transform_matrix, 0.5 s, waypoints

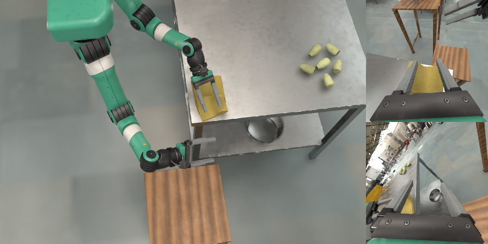R 365 -486 915, 93 17 -33, -12 -69 -71, 74. L 399 -300 892, 25 -78 -58, -95 -30 -1, 50. Base. Camera 196 -959 2316, 5 39 -92, 99 -12 1
right matrix: 0.352 -0.124 0.928 0.365 -0.698 -0.695 0.172 -0.486 0.623 -0.708 -0.331 0.915; gripper: 0.074
left matrix: 0.170 -0.953 0.251 0.399 -0.554 -0.302 -0.775 -0.300 0.815 -0.007 -0.580 0.892; gripper: 0.050
base: 0.000 0.000 0.000

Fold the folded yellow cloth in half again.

right matrix: 0.351 -0.124 0.928 0.366 -0.696 -0.697 0.170 -0.486 0.626 -0.706 -0.331 0.915
left matrix: 0.080 -0.994 0.069 0.403 -0.762 -0.105 -0.639 -0.207 0.643 -0.002 -0.766 0.920
